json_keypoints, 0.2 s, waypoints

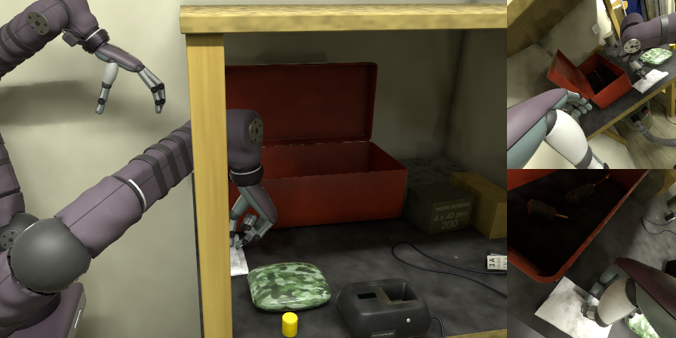R 584 -60 23, -47 -2 -88, 88 3 -47, 0, tips 15 34 141, 15 47 142, 7 37 68, -9 36 59, -22 35 54. L 365 197 254, 0 0 -100, -100 0 0, 114, tips 15 24 137, 21 -109 141, 4 -109 141, -13 -110 136, -28 -111 118. Camera 503 -799 493, 15 91 -38, 99 -16 0
{"right": {"points": [640.5, -58.2, 128.8, 574.9, -60.7, 27.9, 592.5, -60.2, 18.4], "thumb": [14.7, 33.8, 140.8], "index": [15.3, 46.6, 142.4], "middle": [7.1, 36.6, 68.1], "ring": [-9.1, 35.5, 59.0], "little": [-22.4, 34.9, 53.7]}, "left": {"points": [364.8, 197.0, 374.0, 297.6, 196.9, 254.1, 431.8, 196.9, 253.9], "thumb": [15.0, 24.4, 137.4], "index": [21.1, -109.2, 140.6], "middle": [4.0, -109.3, 140.5], "ring": [-12.6, -110.0, 135.9], "little": [-28.1, -111.1, 118.1]}}

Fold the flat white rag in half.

{"right": {"points": [642.6, -57.1, 131.0, 577.1, -59.6, 30.0, 594.7, -59.1, 20.6], "thumb": [15.4, 44.6, 137.7], "index": [17.0, 35.6, 137.8], "middle": [7.0, 36.6, 67.9], "ring": [-9.1, 35.1, 59.8], "little": [-22.4, 35.0, 53.7]}, "left": {"points": [365.1, 196.9, 373.9, 297.9, 196.8, 254.0, 432.1, 196.8, 253.9]}}
